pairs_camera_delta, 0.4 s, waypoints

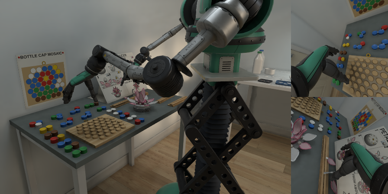R -99 -87 1388, -4 94 34, -89 11 -43, 72, tips 15 -12 123, 15 105 124, 7 44 74, -10 40 66, -21 39 60. L -272 11 921, 0 95 32, 100 0 0, 96, tips 15 12 123, 21 -106 124, 4 -106 125, -13 -107 122, -28 -104 102. Base. Camera 476, 1 -95 -32

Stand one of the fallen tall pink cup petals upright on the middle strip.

R: position x=+8 y=+2 z=+13 rotation rx=+0.0 ry=-0.2 rz=+0.2 grip=-1 thumb thumb_x=+0 thumb_y=+0 thumb_z=+0 index index_x=+0 index_y=+0 index_z=+0 middle middle_x=+0 middle_y=+0 middle_z=-1 little little_x=+0 little_y=+0 little_z=+0 | L: position x=+0 y=+0 z=+0 rotation rx=+0.0 ry=-0.1 rz=+0.1 | base forward=+0 left=+0 turn_left=+0.0
